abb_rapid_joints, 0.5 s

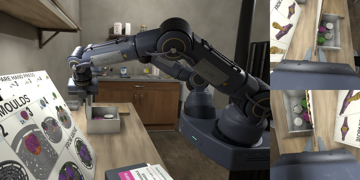R joints 16 57 18 30 -20 93 -100, 647 -324 176, 1 26 -96, 100 4 2, 20. L joints -5 60 18 52 -1 64 -74, 637 -27 160, 2 -59 -81, -100 -4 0, 20. Torso joints 488. Base. Camera 515 718 346, -11 -98 -17, -99 11 3
T_ROB_R: MoveAbsJ [15.8,57.2,17.7,29.6,-19.6,93.2,-100.0], vmax, fine, tool0;
T_ROB_R: g_MoveTo 20.1;
T_ROB_L: MoveAbsJ [-5.0,60.1,18.4,51.5,-0.9,64.5,-74.1], vmax, fine, tool0;
T_ROB_L: g_MoveTo 20.1;
Set_torso [487.7];
Set_base [0.0,0.0,0.0];

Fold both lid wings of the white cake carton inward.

T_ROB_R: MoveAbsJ [15.3,58.5,17.4,27.3,-19.8,94.9,-100.1], vmax, fine, tool0;
T_ROB_R: g_MoveTo 20.2;
T_ROB_L: MoveAbsJ [-5.1,60.5,18.3,51.5,-0.9,64.1,-74.1], vmax, fine, tool0;
